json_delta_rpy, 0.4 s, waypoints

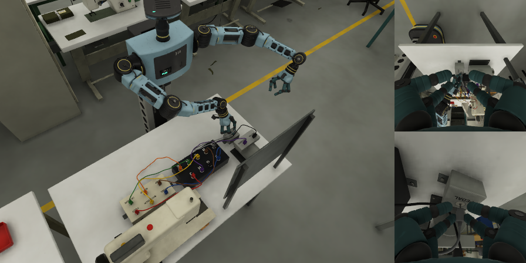R 468 187 76, 46 20 -86, -42 91 -2, 20, tips 19 -19 109, 19 18 108, -19 13 129, -19 -14 130. L 480 488 254, 0 -50 -87, 100 -1 1, 24, tips 19 20 109, 19 -20 109, -19 -21 131, -19 21 131. Base. Camera 954 -541 1306, -41 38 -83, 61 79 6

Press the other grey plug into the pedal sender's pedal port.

{"right": {"position": {"x": 0.0, "y": 0.0, "z": -2.0}, "rotation": {"roll": 0.2, "pitch": 0.1, "yaw": 0.1}, "grip": 0.19, "thumb": {"thumb_x": 0.0, "thumb_y": 0.0, "thumb_z": 0.1}, "index": {"index_x": 0.0, "index_y": -0.1, "index_z": 0.8}, "middle": {"middle_x": 0.0, "middle_y": -14.9, "middle_z": -6.9}, "ring": {"ring_x": 0.0, "ring_y": 15.8, "ring_z": -6.9}}, "left": {"position": {"x": -0.8, "y": -0.5, "z": 0.5}, "rotation": {"roll": 0.2, "pitch": 0.3, "yaw": -0.1}, "grip": 0.22, "thumb": {"thumb_x": 0.0, "thumb_y": -0.6, "thumb_z": -0.3}, "index": {"index_x": 0.0, "index_y": 0.4, "index_z": 0.0}, "middle": {"middle_x": 0.0, "middle_y": 0.1, "middle_z": -0.8}, "ring": {"ring_x": 0.0, "ring_y": 0.3, "ring_z": -0.3}}, "base": {"forward": 0.0, "left": 0.4, "turn_left": 0.0}}
